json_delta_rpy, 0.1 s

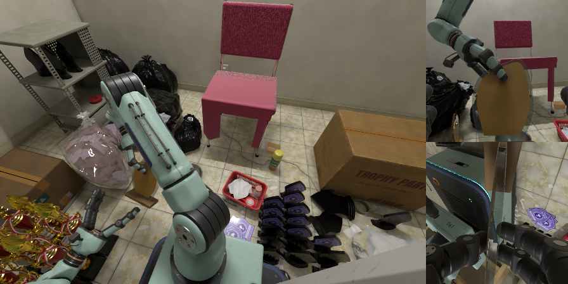R 395 -434 427, -62 52 -59, -14 -81 -57, 4, tips 0 -19 175, 15 8 177, -15 7 177. L 430 -256 428, -14 -98 10, -99 15 2, 152, tips 0 92 177, 15 -91 178, -15 -91 178. Camera -9 -77 1096, 17 -65 -74, -97 -26 0

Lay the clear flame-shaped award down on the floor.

{"right": {"position": {"x": -0.2, "y": 0.6, "z": 0.1}, "grip": 0.00}, "left": {"position": {"x": -0.9, "y": -7.0, "z": -11.1}, "rotation": {"roll": -0.9, "pitch": -0.2, "yaw": -0.6}}}
